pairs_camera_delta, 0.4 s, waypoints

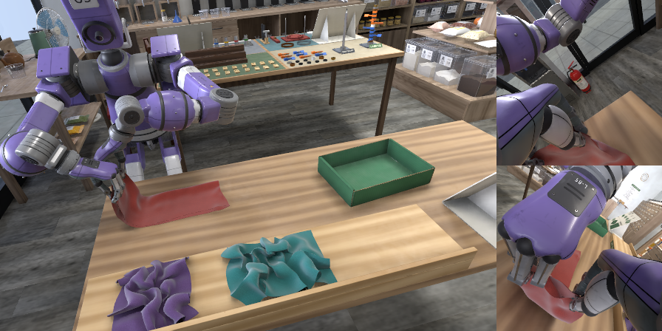R -378 80 857, 14 80 58, 97 -24 10, 0, tips 15 37 125, 21 50 126, 4 48 125, -13 47 122. L -401 27 935, 14 81 57, 97 -24 10, 0, tips 9 -38 125, 20 -49 125, 4 -52 126, -13 -50 123. Base. Camera 658, -7 -82 -57

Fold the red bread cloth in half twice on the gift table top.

R: position x=+5 y=-4 z=-3 rotation rx=-0.7 ry=-0.9 rz=+1.4 thumb thumb_x=+2 thumb_y=+23 thumb_z=-9 index index_x=-2 index_y=-14 index_z=-6 middle middle_x=+0 middle_y=-6 middle_z=-3 ring ring_x=+0 ring_y=+1 ring_z=+0 | L: position x=+5 y=-4 z=+1 rotation rx=+0.3 ry=-0.8 rz=+1.3 thumb thumb_x=+7 thumb_y=-21 thumb_z=-8 index index_x=+0 index_y=+13 index_z=-5 middle middle_x=+1 middle_y=+8 middle_z=-4 ring ring_x=+1 ring_y=+3 ring_z=-1 | base forward=+0 left=+0 turn_left=+0.0
